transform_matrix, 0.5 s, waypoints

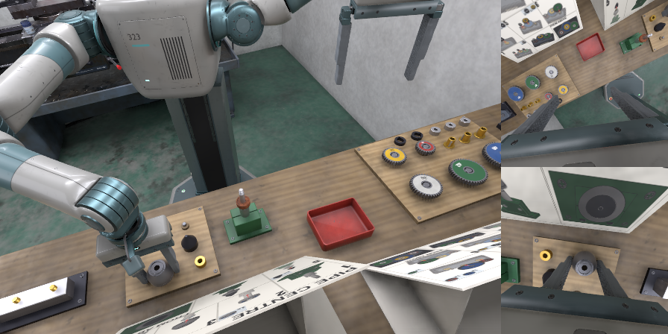R 649 41 26, 0 0 -100, 33 -94 0, 61. L 378 515 326, 0 0 -100, 0 -100 0, 128. Base. Camera 917 305 644, -68 -8 -73, -2 100 -8
right matrix: 0.942 0.334 -0.003 0.649 0.334 -0.942 0.001 0.041 -0.002 -0.002 -1.000 0.026; gripper: 0.061
left matrix: 1.000 0.002 -0.001 0.378 0.002 -1.000 -0.002 0.515 -0.001 0.002 -1.000 0.326; gripper: 0.128
base: 0.000 0.000 0.000

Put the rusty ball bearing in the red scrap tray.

right matrix: 0.943 0.334 0.001 0.648 0.334 -0.943 0.006 0.040 0.003 -0.005 -1.000 0.049; gripper: 0.078
left matrix: 0.994 0.111 0.000 0.429 0.111 -0.994 -0.004 0.418 0.000 0.004 -1.000 0.295; gripper: 0.070
